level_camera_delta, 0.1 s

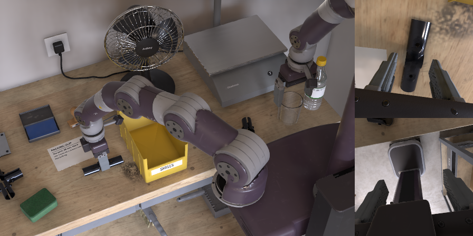R 321 1201 1192, -1 100 0, 91 0 41, 94. L -265 1436 1148, 7 100 1, 42 -1 -91, 54. Camera 1469, -1 73 68, 100 2 0

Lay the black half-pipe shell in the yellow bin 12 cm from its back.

R500500500 L497515498500500501500
